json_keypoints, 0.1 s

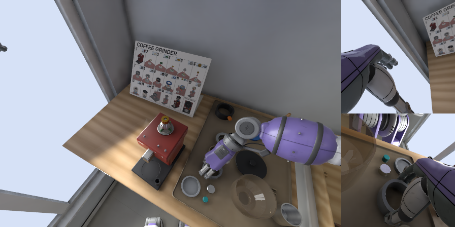R 245 -162 26, 0 0 -100, -56 83 0, 68, tips 16 5 124, 23 88 126, 6 88 125, -10 40 62. L 356 449 416, 9 0 -100, -100 0 -9, 96, tips 15 12 123, 21 -106 124, 4 -106 125, -13 -107 122. Base. Head 1 51. Camera 76 2 580, 63 1 -78, 2 -100 0
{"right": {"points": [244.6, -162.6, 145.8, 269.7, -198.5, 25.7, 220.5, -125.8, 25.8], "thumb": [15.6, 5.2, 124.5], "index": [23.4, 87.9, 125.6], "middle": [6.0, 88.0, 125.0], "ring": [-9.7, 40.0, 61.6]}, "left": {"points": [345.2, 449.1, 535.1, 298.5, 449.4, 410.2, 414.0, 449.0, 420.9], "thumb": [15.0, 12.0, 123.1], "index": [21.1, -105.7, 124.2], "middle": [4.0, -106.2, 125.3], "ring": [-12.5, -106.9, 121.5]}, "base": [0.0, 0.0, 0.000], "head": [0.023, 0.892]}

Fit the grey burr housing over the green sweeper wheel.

{"right": {"points": [243.9, -162.6, 160.4, 264.9, -192.3, 40.4, 224.0, -132.0, 40.4], "thumb": [15.9, 22.6, 123.5], "index": [22.7, 79.2, 125.6], "middle": [6.0, 77.4, 124.0], "ring": [-9.7, 40.0, 58.6]}}
